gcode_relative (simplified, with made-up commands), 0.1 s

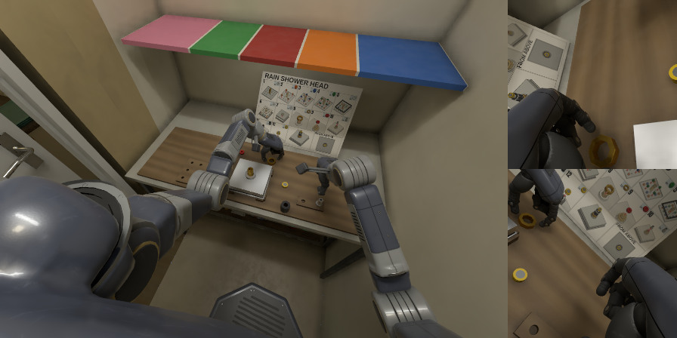R 521 -29 143, 0 -1 -100, 97 25 0, 32, tips 16 14 108, 16 79 109, 6 44 74, -10 40 66, -21 39 60. L 645 171 37, 0 0 -100, -51 86 0, 28, tips 15 -17 124, 15 -77 125, 6 -43 74, -10 -40 66, -21 -39 60. Camera 104 29 689, 56 24 -80, 39 -92 0

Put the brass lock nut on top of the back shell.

T1 G91 G1 X0.0 Y0.0 Z0.0 A0.0 B0.0 C0.0 S32.1
T2 G91 G1 X0.1 Y0.8 Z-0.3 A0.0 B0.0 C0.0 S29.0
